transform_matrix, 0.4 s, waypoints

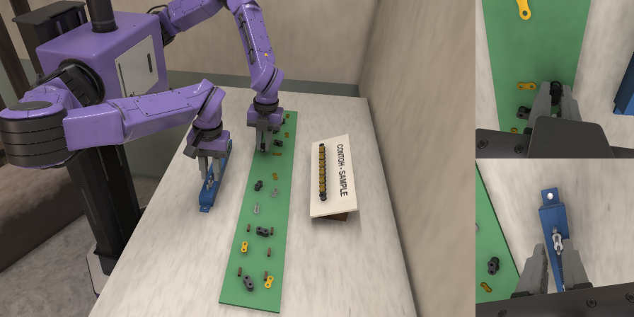R 404 -185 69, 0 0 -100, -99 -11 0, 22. L 499 9 42, 0 0 -100, -100 -3 0, 14. Base. Camera 656 -802 643, -22 75 -62, 96 28 0
right matrix: 0.106 -0.994 0.004 0.404 -0.994 -0.106 -0.002 -0.185 0.002 -0.004 -1.000 0.069; gripper: 0.022
left matrix: 0.026 -1.000 0.003 0.499 -1.000 -0.026 0.001 0.009 -0.001 -0.003 -1.000 0.042; gripper: 0.014
base: 0.000 0.000 0.000

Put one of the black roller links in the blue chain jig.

right matrix: 0.127 -0.992 0.001 0.485 -0.992 -0.127 -0.002 -0.205 0.002 0.000 -1.000 0.071
left matrix: 0.063 -0.998 0.000 0.439 -0.998 -0.063 -0.003 -0.018 0.003 0.001 -1.000 0.078; gripper: 0.009
